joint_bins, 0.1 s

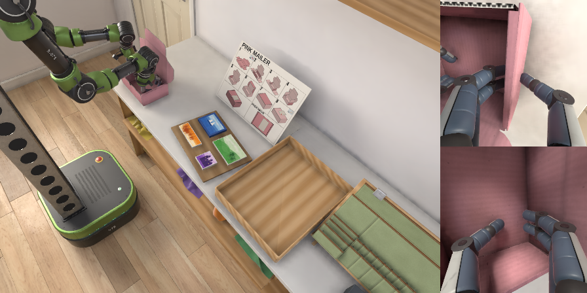R joints -14 7 78 15 -97 7, 517 -66 29, 41 24 -88, 91 -2 42, 28, tips 0 -23 146, 12 22 147, -12 22 147. L joints -18 10 76 -21 -93 -73, 499 84 34, -1 -31 -95, 1 95 -31, 15, tips 0 17 143, 12 -15 144, -12 -15 144. Torso joints 731. Base. Camera 9 -1153 1089, 40 45 -80, 77 -63 4

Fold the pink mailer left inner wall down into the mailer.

128 128 128 128 128 128 102 128 128 128 128 128 128 128 128 128 128 128 127 127 128 128 0 128 128 128 128 129 128 128 128 128 128 128 128 128
